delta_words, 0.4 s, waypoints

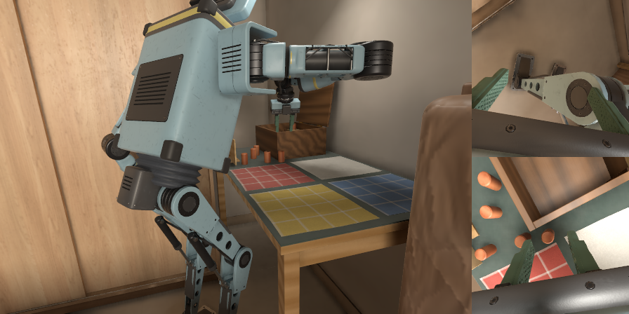R 194 149 1041, 0 96 28, 100 0 -2, 46. L -284 610 1111, 48 87 -10, 72 -46 -51, 110. Base. Camera 1073, -1 24 97, 100 6 0

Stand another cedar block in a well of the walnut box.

R left 14 down 91 near 6 tipaway 0 L right 0 B500500500
